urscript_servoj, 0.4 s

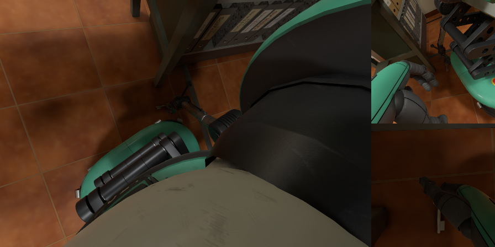R joints 15 6 5 45 13 -22 135, 295 -303 72, 62 27 -74, -60 -44 -67, 5, tips 69 88 87, 29 104 121, 5 111 128, -17 104 123, -40 88 106. L joints 83 119 -59 144 138 -70 -72, 309 260 683, -18 0 -98, 2 100 0, 49, tips 15 -15 124, 24 -79 125, 7 -79 125, -10 -40 66, -21 -39 59. Torso joints 6. Base. Head -40 62. Camera 246 -41 949, -14 -30 -94, -55 -77 33
servoj([0.2543, 0.1028, 0.0865, 0.7778, 0.2218, -0.3761, 2.3506]) # right
rq_move(242) # right
set_thumb([0.069, 0.088, 0.087]) # right
set_index([0.029, 0.104, 0.121]) # right
set_middle([0.005, 0.111, 0.128]) # right
set_ring([-0.017, 0.104, 0.123]) # right
set_little([-0.040, 0.088, 0.106]) # right
servoj([1.4571, 2.0756, -1.0304, 2.5079, 2.4083, -1.2136, -1.2519]) # left
rq_move(124) # left
set_thumb([0.015, -0.015, 0.124]) # left
set_index([0.024, -0.079, 0.125]) # left
set_middle([0.007, -0.079, 0.125]) # left
set_ring([-0.010, -0.040, 0.066]) # left
set_little([-0.021, -0.039, 0.059]) # left
set_torso([0.006])
set_base([0.000, 0.000, 0.0000])
set_head([-0.6992, 1.0811])

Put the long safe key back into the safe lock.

servoj([0.2655, 0.1318, 0.0011, 0.7503, 0.2318, -0.3405, 2.2410]) # right
rq_move(243) # right
set_thumb([0.068, 0.088, 0.087]) # right
set_index([0.028, 0.105, 0.121]) # right
set_middle([0.005, 0.111, 0.129]) # right
set_ring([-0.010, -0.040, 0.065]) # left
set_head([-0.7019, 1.0806])
